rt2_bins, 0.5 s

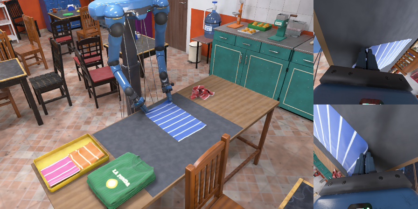R 279 -146 826, 42 39 -82, -60 -56 -57, 8. L 291 118 826, 57 -18 -81, 82 0 58, 8. Base. Camera 1600 -1104 1981, -64 52 -56, 65 76 -3

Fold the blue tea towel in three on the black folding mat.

0 133 131 133 128 128 128 185 133 129 132 128 128 128 185 128 128 128
